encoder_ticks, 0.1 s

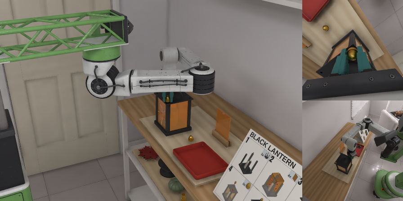R joints 36 91 -91 113 -89 89 -160, 698 142 219, 0 1 -100, -85 53 0, 24. Torso joints 441. Base. Camera -63 -1167 949, 41 80 -44, 89 -46 -1
2455,3084,1016,3338,1031,3055,225,24,441,0,0,2048

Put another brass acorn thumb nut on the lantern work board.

2452,3087,1015,3333,1035,3059,210,0,441,0,0,2048
